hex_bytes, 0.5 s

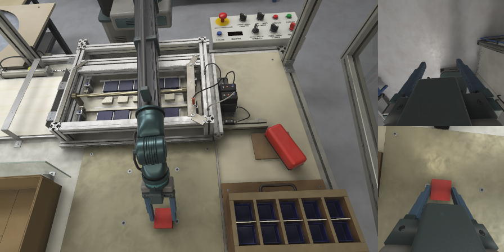R -112 679 106, 0 88 -47, -100 0 -1, 52. L 514 707 1437, 0 100 0, 2 0 -100, 80. Camera 704, -5 86 51, 100 5 0

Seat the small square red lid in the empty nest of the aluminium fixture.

8728027348008008006EC8037FB719800800800000
